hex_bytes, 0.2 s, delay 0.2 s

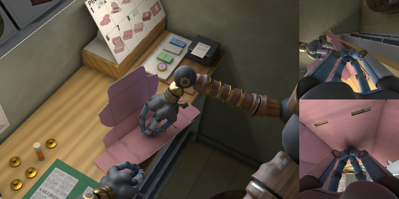R 34 1159 809, -44 86 -24, -20 -36 -91, 0, tips 0 -6 179, 9 3 180, -2 10 181, -11 1 179. L -2 1145 612, 51 53 68, 35 60 -72, 0, tips 0 9 180, 9 -1 180, 1 -11 180, -9 -1 180. Base. Camera 1983, 3 77 64, 100 -4 0

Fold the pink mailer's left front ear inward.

800800800800800800FFF8007F48018008008008008008007F380080D7B175B832800800800FFF800800800800800800800800800800800800800800800
